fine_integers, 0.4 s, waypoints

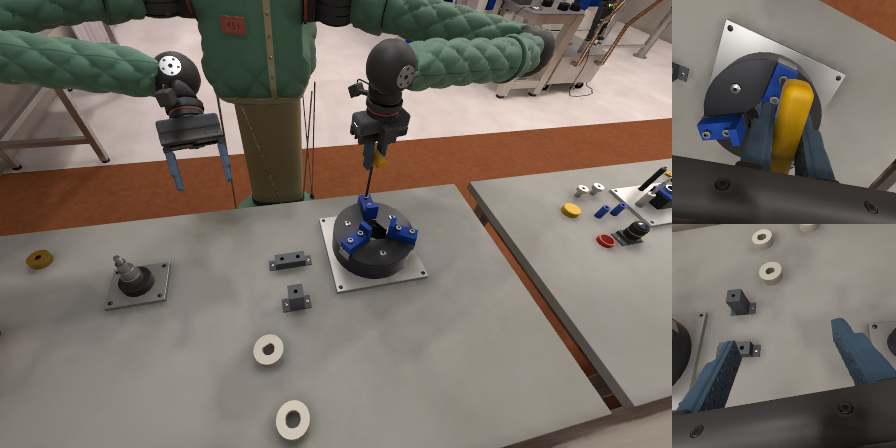R 652 -70 230, 75 22 -62, 28 -96 0, 80. L 589 284 215, 0 0 -100, -30 95 0, 17. Camera 1131 113 648, -64 12 -76, 11 99 6
65183,-6972,23011,-26999,-3821,-13010,8023,58948,28381,21548,4711,-31053,-1,1728

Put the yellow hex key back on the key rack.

65191,-6972,22985,-27001,-3822,-13008,8023,59038,28317,23507,4436,-31087,32,0
